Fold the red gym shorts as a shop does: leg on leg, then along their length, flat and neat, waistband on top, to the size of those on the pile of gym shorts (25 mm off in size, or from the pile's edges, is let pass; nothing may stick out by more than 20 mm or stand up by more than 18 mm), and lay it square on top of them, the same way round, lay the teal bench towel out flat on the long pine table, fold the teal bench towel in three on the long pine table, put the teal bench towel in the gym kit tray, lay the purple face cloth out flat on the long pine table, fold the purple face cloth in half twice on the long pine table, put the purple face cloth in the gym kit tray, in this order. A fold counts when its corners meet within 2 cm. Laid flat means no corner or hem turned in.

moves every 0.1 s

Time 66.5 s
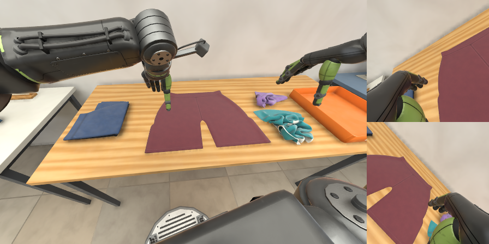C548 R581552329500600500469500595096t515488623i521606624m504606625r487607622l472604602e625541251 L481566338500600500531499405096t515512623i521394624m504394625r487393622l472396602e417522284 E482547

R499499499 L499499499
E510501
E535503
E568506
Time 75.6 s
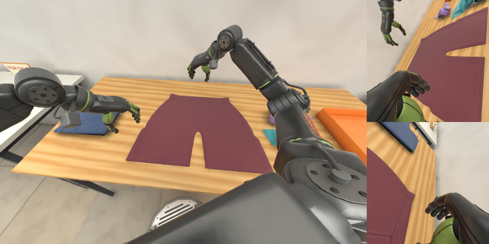C550 R514584391512596527409500542060t515510624i521585626m504586625r488586622l472587609e582569323 L447588317500600500421500439063t515491625i521413625m504413625r488413621l473411609e374550250 E478550

R472519517504493500500t500499500m500498500r500498500 L492516492500517500500t499500500m500503500l500502500
R473520517504493499500t500506500i500498500r500497500l500498500 L493517492500517500500t500495500i500503500m500501500r500503500l500503500
R473520516503493499500t500499500i500501500 L493517492500517500500t500501500m500503500e500510499
R473520515503493499500t500504500i500498500m500499500r500498500l500498500 L494518493500516500500t500495500i500503500m500501500r500503500l500502500e500510499
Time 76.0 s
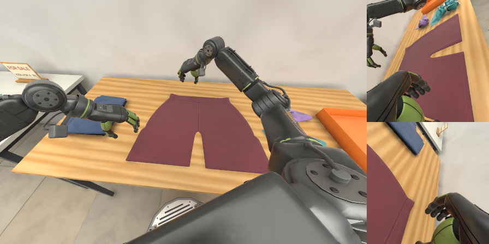C550 R502594398510594532405499532057t515513624i521584626m504584625r488583622l472585609e572573327 L444596314500600500408500460058t515488625i521416625m504415625r488416621l473414609e373556248 E478550

R475519515504493499500t500499500m500497500 L494518493500515500500t500500499m500504500e502510502
R476519514504493499500t500504500m500499500r500498500l500498500 L495518493500515500500t500496500i500503500m500501500r500503500l500502500
R476519512503493500500t500500499i500498500m500497500 L496518494500515500500t500501500m500504500
R477518511503494500500t500505500i500498500m500499500r500498500l500498500 L496517494500514500500t500496500i500503500m500501500r500502500l500502500
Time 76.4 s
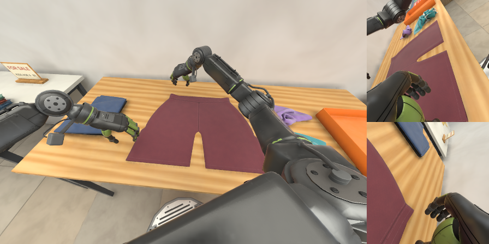C550 R491603404507593537402499522052t515515624i521581626m504582625r488581622l472583609e561575329 L442604311501600500402501482053t515486625i521419625m504418625r488419621l473417609e374560248 E478550

R478518511503495499500t500499500i500498500m500497500 L496516495500513501500t500500499m500503500
R479517510503495499500t500504500i500498500m500499500r500498500l500498500 L497516495500512501500t500496500i500502500m500501500r500502500l500502500
R480515509502495500500t500499500i500498500m500497500l500499500 L498516495500512500500t500501500m500503500
R482515508502495500500t500504500i500498500m500499500r500498500l500499500 L498515495500511500500t500496500i500502500m500501500r500502500l500502500
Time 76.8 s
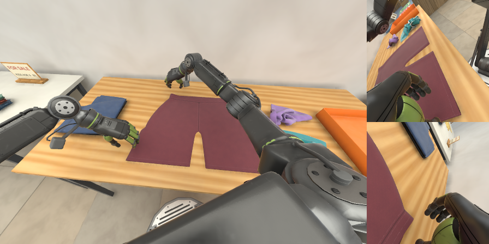C550 R482610409506592540401500515048t515516624i521579626m504580625r488579622l472581609e551576330 L440611310500600500400500500048t515484624i521421625m504420625r488421622l473419609e375565249 E478550

R484514507502495500500t500499500i500499500 L498513496500510500500t500501500i500501500m500502500
R486512505502496500500i500499500m500499500 L499511497500508500500
R492506503502498500500 L500506498500505500500t500501500
hold
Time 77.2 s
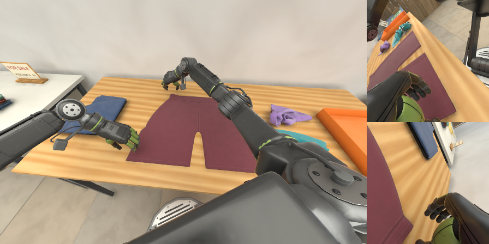C551 R477615411504591542400500510047t515516624i521578626m504579625r488579622l472581609e543576330 L440615309501600500400501510047t515484624i521422625m504422625r488422622l473420609e377567250 E478550

Rm500499500
R501499498
L500499499
hold
R500498498
